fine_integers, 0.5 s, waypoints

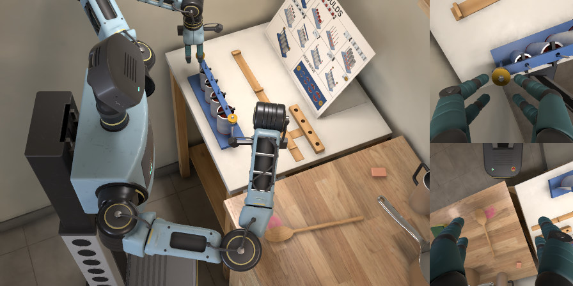R 411 -17 268, 0 0 -100, 0 100 0, 112, tips 19 -66 131, 19 66 131, -19 66 131, -19 -66 131. L 225 473 144, 0 0 -100, 3 -100 0, 38, tips 19 27 131, 19 -27 131, -19 -27 131, -19 27 131. Base. Camera 276 -747 1550, 1 53 -85, 100 -1 0
41067,-1749,26781,12,-31407,43,11170,1857,-6585,13116,1857,6569,13122,-1857,6569,13122,-1857,-6569,13122,22513,47333,14432,31406,435,-23,3787,1871,2700,13119,1857,-2707,13115,-1857,-2698,13084,-1857,2701,13128,0,0,0

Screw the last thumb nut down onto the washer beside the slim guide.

41081,-1777,26774,12,-31416,28,11170,1857,-6583,13116,1857,6567,13123,-1857,6567,13123,-1857,-6567,13123,22528,47331,13683,31412,440,-5,3235,1871,2200,13119,1857,-2207,13115,-1857,-2298,13084,-1857,2201,13128,1,-3,2
